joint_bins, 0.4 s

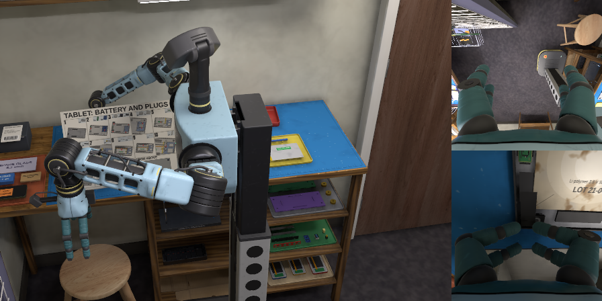R joints 50 79 -80 75 -83 60 -12, 392 -531 861, -1 9 -100, -100 -6 0, 15, tips 19 -15 109, 19 15 109, -19 15 109, -19 -15 109. L joints 0 120 20 97 123 -103 106, 388 409 1288, 0 0 -100, 0 -100 0, 112, tips 19 66 131, 19 -66 131, -19 -66 131, -19 66 131. Torso joints 793. Base. Camera 205 1411 2227, -13 -80 -59, -99 16 1

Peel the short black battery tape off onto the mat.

127 129 127 130 128 126 129 32 128 128 128 128 128 128 128 128 128 128 128 128 128 128 128 128 128 128 128 255 128 128 128 128 128 128 128 128 128 128 128 128 128 128 128 128
